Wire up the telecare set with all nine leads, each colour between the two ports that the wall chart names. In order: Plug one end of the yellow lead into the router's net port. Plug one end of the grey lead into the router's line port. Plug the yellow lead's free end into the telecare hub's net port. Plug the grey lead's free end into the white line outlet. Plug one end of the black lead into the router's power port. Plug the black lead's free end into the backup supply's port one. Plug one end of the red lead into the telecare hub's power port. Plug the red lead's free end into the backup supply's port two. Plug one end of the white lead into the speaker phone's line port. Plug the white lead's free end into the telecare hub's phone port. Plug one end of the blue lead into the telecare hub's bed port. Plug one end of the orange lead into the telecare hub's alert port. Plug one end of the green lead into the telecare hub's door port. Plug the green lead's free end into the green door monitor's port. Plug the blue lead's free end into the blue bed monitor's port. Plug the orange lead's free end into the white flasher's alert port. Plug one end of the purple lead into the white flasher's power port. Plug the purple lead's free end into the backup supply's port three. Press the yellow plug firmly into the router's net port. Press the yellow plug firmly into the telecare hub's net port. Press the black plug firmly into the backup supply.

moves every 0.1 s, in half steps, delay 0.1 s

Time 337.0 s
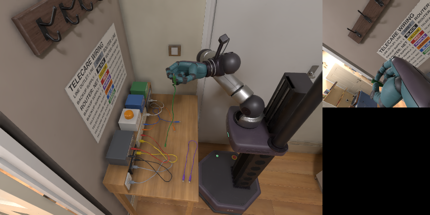C547 R499595364444498417417500556000t517536606i519555609m507545563r490543556l478542551e548642467

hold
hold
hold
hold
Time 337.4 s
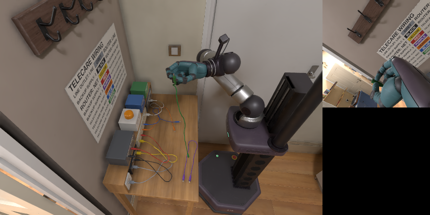C547 R499595364444498417417500556000t517536606i519555609m507545563r490543556l478542551e548642467

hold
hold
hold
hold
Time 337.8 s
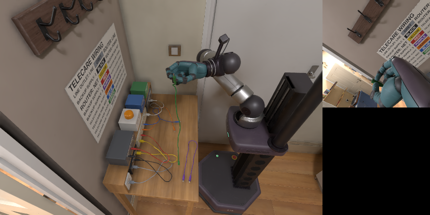C547 R499595364444498417417500556000t517536606i519555609m507545563r490543556l478542551e548642467

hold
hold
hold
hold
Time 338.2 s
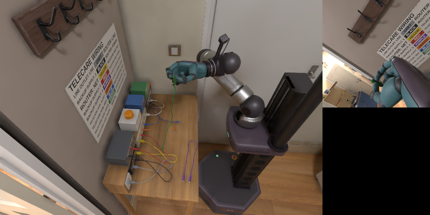C547 R499595364444498417417500556000t517536606i519555609m507545563r490543556l478542551e548642467

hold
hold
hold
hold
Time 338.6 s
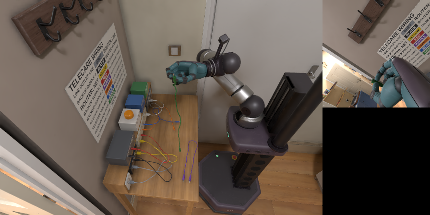C547 R499595364444498417417500556000t517536606i519555609m507545563r490543556l478542551e548642467

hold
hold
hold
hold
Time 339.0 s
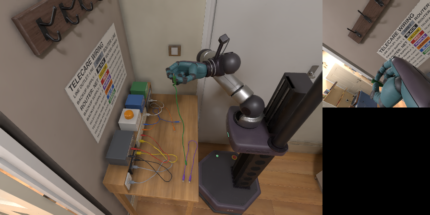C547 R499595364444498417417500556000t517536606i519555609m507545563r490543556l478542551e548642467

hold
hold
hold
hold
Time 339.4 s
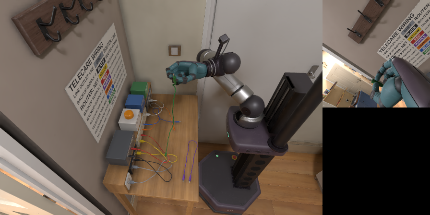C547 R499595364444498417417500556000t517536606i519555609m507545563r490543556l478542551e548642467

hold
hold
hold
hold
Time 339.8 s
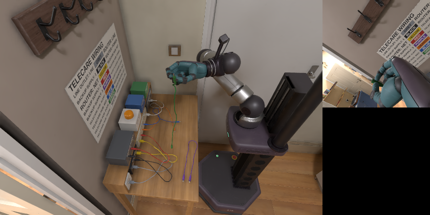C547 R499595364444498417417500556000t517536606i519555609m507545563r490543556l478542551e548642467

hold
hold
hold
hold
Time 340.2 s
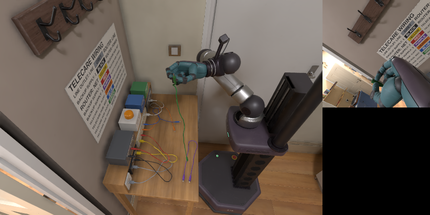C547 R499595364444498417417500556000t517536606i519555609m507545563r490543556l478542551e548642467

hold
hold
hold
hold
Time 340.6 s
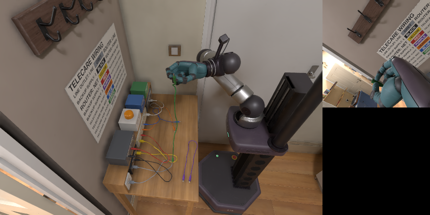C547 R499595364444498417417500556000t517536606i519555609m507545563r490543556l478542551e548642467

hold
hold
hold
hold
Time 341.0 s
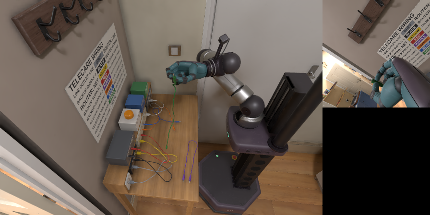C547 R499595364444498417417500556000t517536606i519555609m507545563r490543556l478542551e548642467

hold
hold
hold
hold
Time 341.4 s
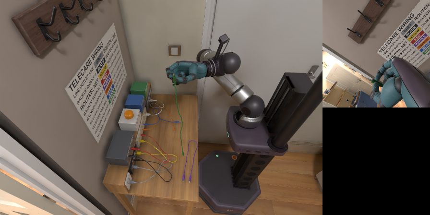C547 R499595364444498417417500556000t517536606i519555609m507545563r490543556l478542551e548642467

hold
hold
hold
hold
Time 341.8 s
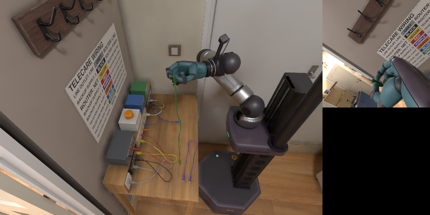C547 R499595364444498417417500556000t517536606i519555609m507545563r490543556l478542551e548642467

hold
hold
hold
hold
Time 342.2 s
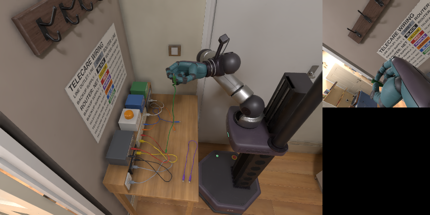C547 R499595364444498417417500556000t517536606i519555609m507545563r490543556l478542551e548642467

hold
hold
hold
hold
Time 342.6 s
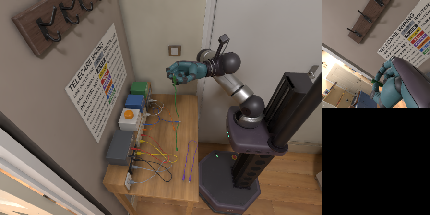C547 R499595364444498417417500556000t517536606i519555609m507545563r490543556l478542551e548642467

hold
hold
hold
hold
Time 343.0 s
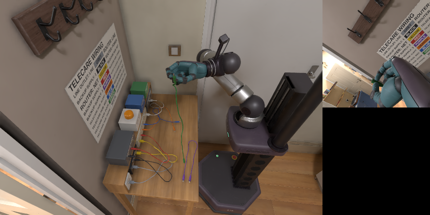C547 R499595364444498417417500556000t517536606i519555609m507545563r490543556l478542551e548642467

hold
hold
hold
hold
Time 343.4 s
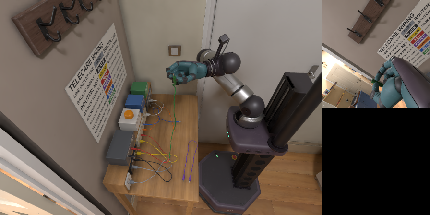C547 R499595364444498417417500556000t517536606i519555609m507545563r490543556l478542551e548642467

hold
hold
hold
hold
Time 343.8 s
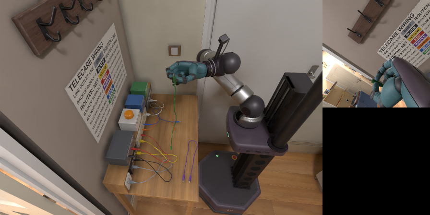C547 R499595364444498417417500556000t517536606i519555609m507545563r490543556l478542551e548642467

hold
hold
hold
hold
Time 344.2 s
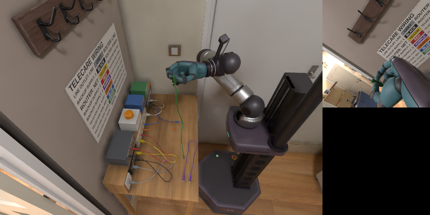C547 R499595364444498417417500556000t517536606i519555609m507545563r490543556l478542551e548642467

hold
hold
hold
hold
